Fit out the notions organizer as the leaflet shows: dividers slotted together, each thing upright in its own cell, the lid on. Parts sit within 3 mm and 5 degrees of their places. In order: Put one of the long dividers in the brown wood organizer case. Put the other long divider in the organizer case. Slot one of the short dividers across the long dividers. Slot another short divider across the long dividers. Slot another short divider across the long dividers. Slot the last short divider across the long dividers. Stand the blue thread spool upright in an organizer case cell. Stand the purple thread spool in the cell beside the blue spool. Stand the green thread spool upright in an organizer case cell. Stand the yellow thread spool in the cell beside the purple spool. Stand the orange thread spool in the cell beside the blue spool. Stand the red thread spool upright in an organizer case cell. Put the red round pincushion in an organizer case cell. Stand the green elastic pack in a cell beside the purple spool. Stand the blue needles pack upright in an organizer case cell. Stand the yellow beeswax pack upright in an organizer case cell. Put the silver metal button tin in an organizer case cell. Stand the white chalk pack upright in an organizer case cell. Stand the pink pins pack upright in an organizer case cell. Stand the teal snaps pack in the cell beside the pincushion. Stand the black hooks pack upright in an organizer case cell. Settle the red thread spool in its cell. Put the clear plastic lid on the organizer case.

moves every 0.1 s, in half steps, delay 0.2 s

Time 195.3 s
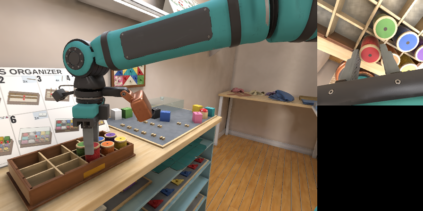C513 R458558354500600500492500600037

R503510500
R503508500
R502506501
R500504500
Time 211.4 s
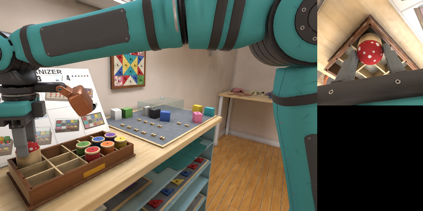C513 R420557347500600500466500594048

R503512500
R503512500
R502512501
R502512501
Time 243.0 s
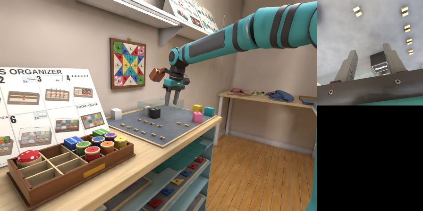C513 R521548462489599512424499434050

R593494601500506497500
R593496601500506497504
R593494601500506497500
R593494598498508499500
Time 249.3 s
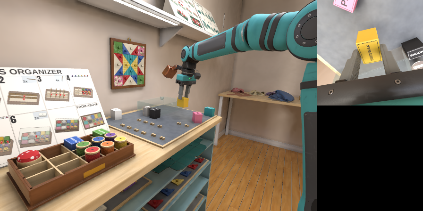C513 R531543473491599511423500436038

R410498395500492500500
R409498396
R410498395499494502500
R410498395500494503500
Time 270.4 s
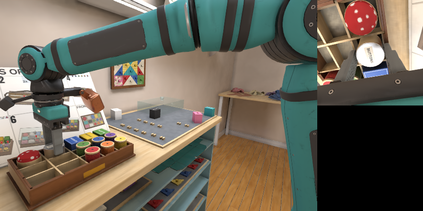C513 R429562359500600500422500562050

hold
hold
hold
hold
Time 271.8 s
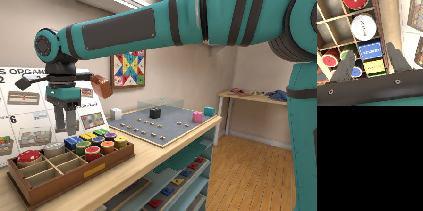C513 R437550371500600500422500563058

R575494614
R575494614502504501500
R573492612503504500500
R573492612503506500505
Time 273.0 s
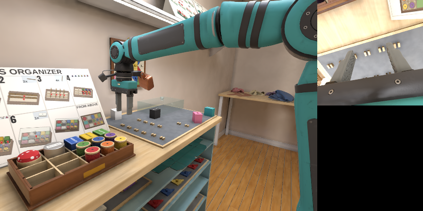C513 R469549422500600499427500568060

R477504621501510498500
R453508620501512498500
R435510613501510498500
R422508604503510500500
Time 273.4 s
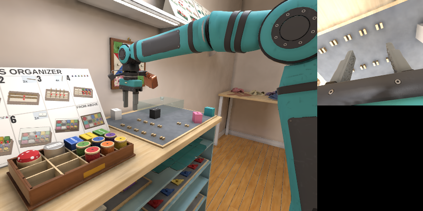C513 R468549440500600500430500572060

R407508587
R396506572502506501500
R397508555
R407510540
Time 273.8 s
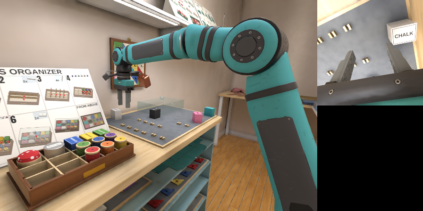C513 R453551456500600500434500575060

R431518526
R457522514
R479520506
hold
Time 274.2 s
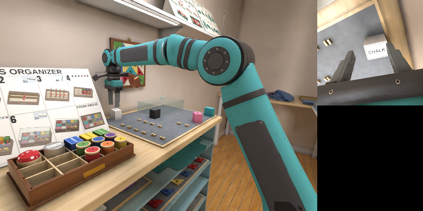C513 R443554461500600500434500575060

hold
hold
hold
hold
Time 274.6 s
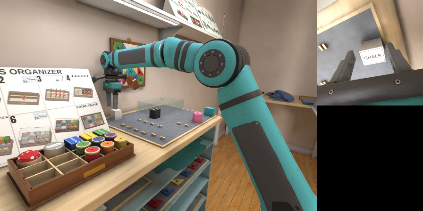C513 R442555461500600500434500575060

R501496498
hold
R500494497
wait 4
R501504498
R501510498
R501522498
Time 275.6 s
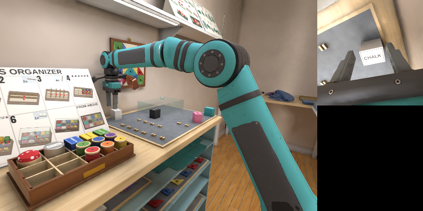C513 R442555461500600500434500575060

R503530500500498500500
R503530500
R504526498
R503516497
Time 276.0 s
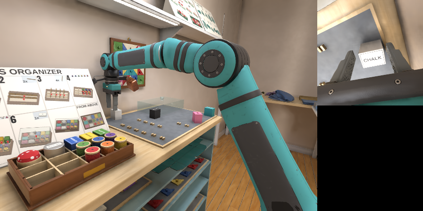C513 R442558461500600500434500575060

hold
hold
R501498498
hold
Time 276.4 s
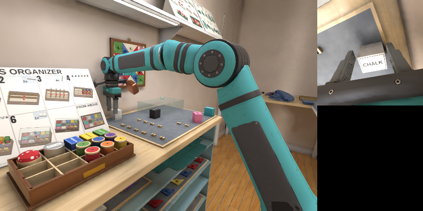C513 R442562461500600500434500575060

hold
R501498498500500500484
hold
hold
hold
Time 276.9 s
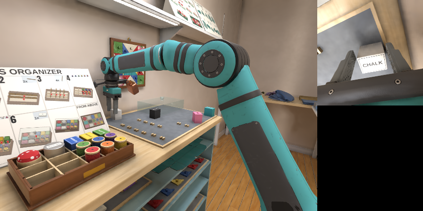C513 R442562461500600500434500575049

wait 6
R501486496
R504472495
R515454489
R532440483
R560436469
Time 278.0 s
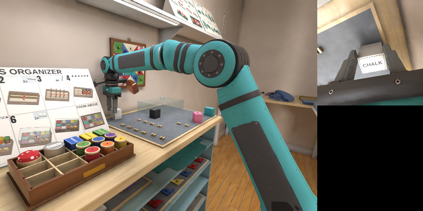C513 R443559461500600500434500575049

R585440456
R601446441500496500500
R604454430500490500500
R592464417500478500500
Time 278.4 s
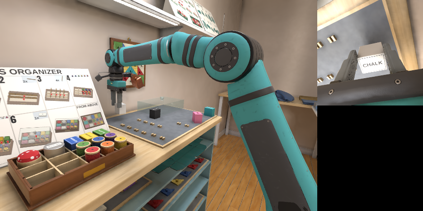C513 R453551456500600500433500575049

R574472408501466498500
R556482401501456498500
R546486398501450498500
R539490397498448499500
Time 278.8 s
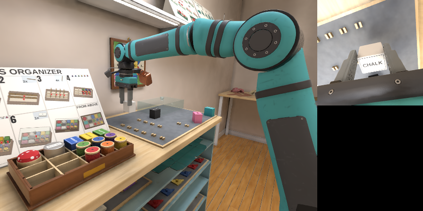C513 R466546441500600501421500562049

R537492398498448499500
R537492398500448500500
R536492397500448500500
R536492397500448500500
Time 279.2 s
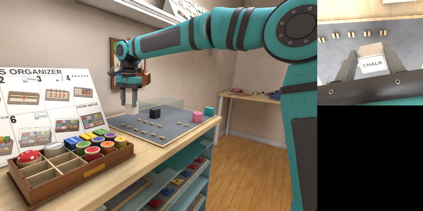C513 R470546428500600500409500542049

R531492396500448500500
R523492394499448502500
R509494388499448502500
R492496381499448502500
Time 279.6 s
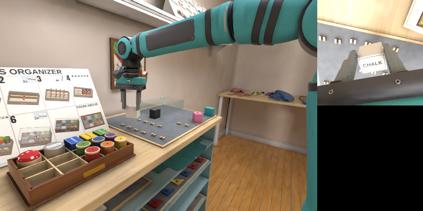C513 R475545411500600501401500512049

R477496374500448500500
R466496371500448500500
R462496370500448500500
R459498370497448500500
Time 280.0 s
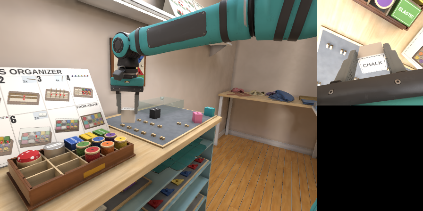C513 R472544396500600501401500488049

R459498370499448502500
R459498368499448502500
R459498368499448502500
R460498366499448502500
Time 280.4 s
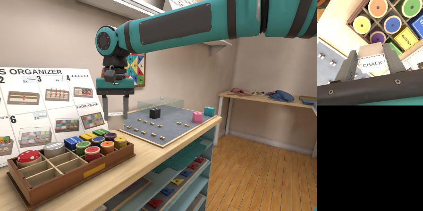C513 R466545377500600501408500462049

R459498368498448499500
R459498368498448499500
R458498369498450499500
R462510386499456502500
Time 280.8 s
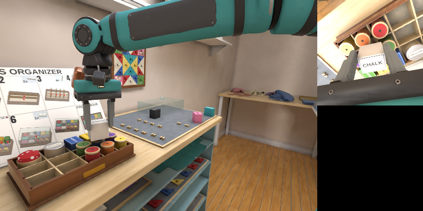C513 R459545357500600501421501438049

R470522405499464502500
R481534438499476502500
R490538465
R496530486
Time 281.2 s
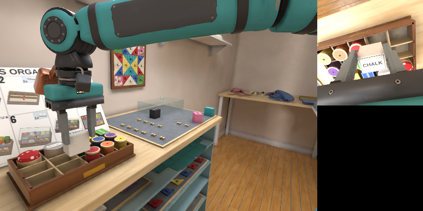C513 R454547342500600501436501423049

hold
R501506498
hold
hold
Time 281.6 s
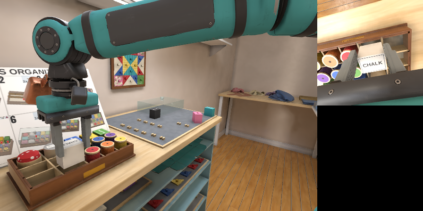C513 R453551340500600500438500422049

hold
hold
hold
R503498503
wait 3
R503504500
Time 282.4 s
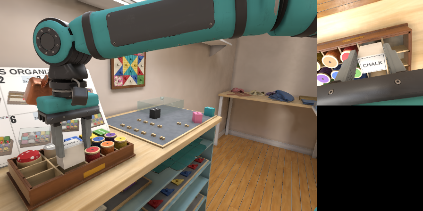C513 R453551340500600500438500422049

R503508500
R503512500
R502512501
R502512501
R502512501
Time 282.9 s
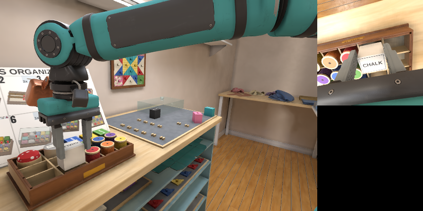C513 R453553340500600500438500422049

R501514498
R501514498
R503514500
R503512500
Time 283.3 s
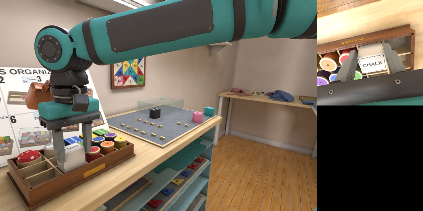C513 R453555340500600500438500422049

R503512500
R503512500
R503512500
R503512500
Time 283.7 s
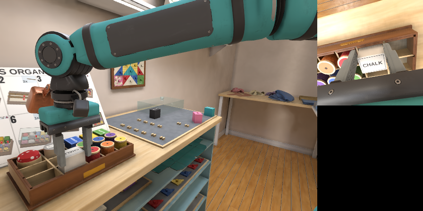C513 R453558340500600500438500422049

R502512501
R502512501
R502510501
R503508500
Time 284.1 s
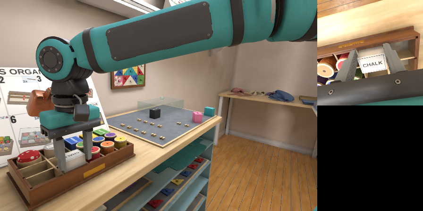C513 R453559340500600500438500422049

R503506500
R501504498
R501504498
hold
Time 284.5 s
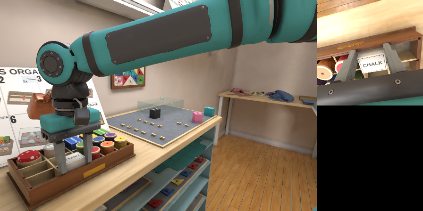C513 R454561340500600500438500422049

hold
hold
R502498501500500500515
R502498501500500500504
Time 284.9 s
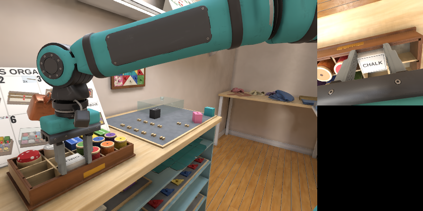C513 R454562340500600500438500422049

hold
hold
hold
hold
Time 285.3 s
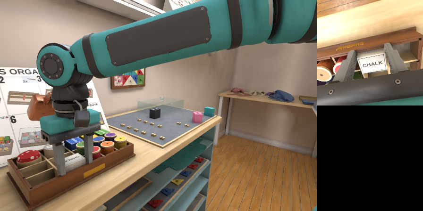C513 R453562340500600500438500422053

R505484497
R508468496
R514446493
R524432496497502500500
R539430519497506500500
R557438547497510500500
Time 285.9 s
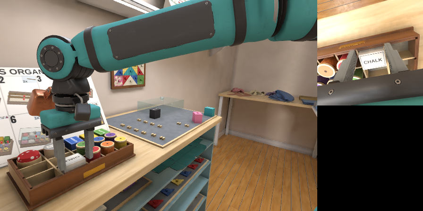C513 R455556340500600500438500422053

R573456578497516500500
R582474596497518500500
R585488607497520497500
R586492610498522499500
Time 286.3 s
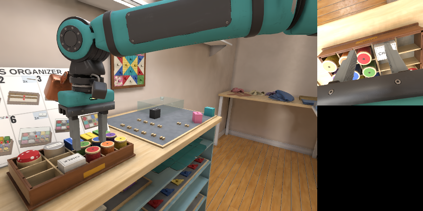C513 R464548348499600498433498426053

R587496611498522499500
R589496610498522499500
R589496610498520499500
R587496608498520499500
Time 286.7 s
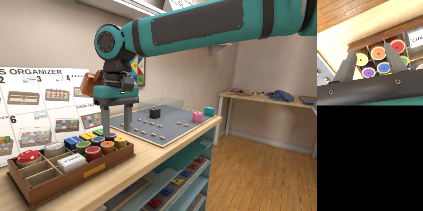C513 R477548364499600497425497434053

R586498610500522497500
R587498608500522497500
R586498610500522497500
R586498610498520499500
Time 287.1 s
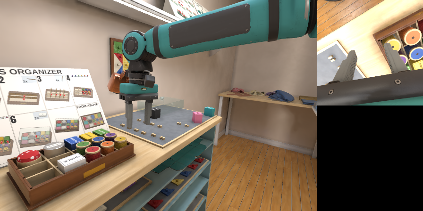C513 R490547380500600495418497443053

R586498610498520499500
R586498610498520499500
R586498610498522496500
R586498610498522496500
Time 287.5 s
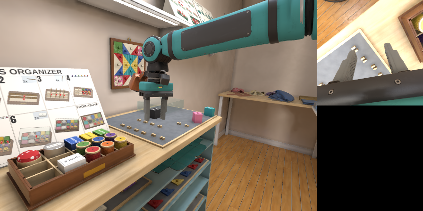C513 R502547397499600494412496452053

R586496610498522496500
R586496610500522497500
R587496611500520497500
R584498611500520497503
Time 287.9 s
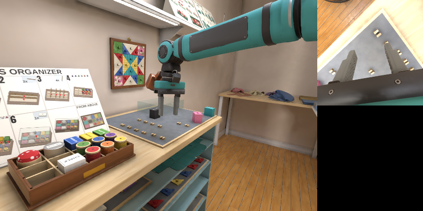C513 R516547415500600492407497464053

R586498613498520496500
R587498611498522496496
R587498611498522496500
R587496611498522496500
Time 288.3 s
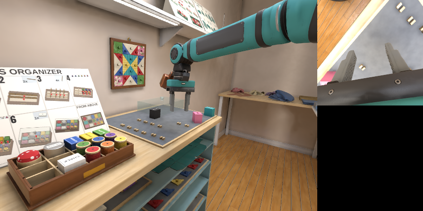C513 R527547429500600491404497473056

R587498611500520497500
R587498611498520496500
R587500611498520496500
R584502609498520496500
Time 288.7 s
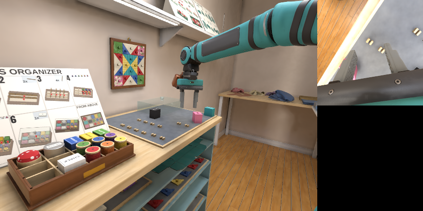C513 R540547446500599490401498484052

R572516595500518497500
R557528576500514497500
R539540547
R521540525
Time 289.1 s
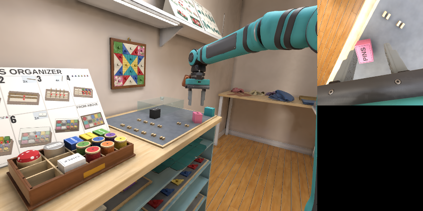C513 R553549462500599488400499494052

R509530508
R503516500
hold
hold
